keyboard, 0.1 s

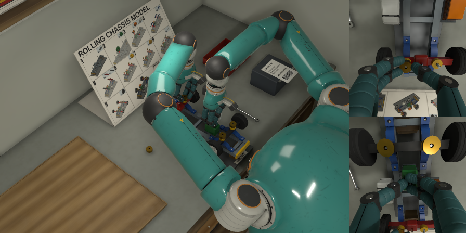R 114 1208 1074, 0 100 0, -62 0 -78, 0, tips 0 -9 144, 12 4 143, -12 4 143. L 19 1198 1179, 0 100 0, -65 0 -76, 11, tips 0 14 145, 12 -13 146, -12 -16 146. Base. Camera 1315, -1 74 67, 100 1 0

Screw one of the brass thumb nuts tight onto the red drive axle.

L> w1 e12 x11
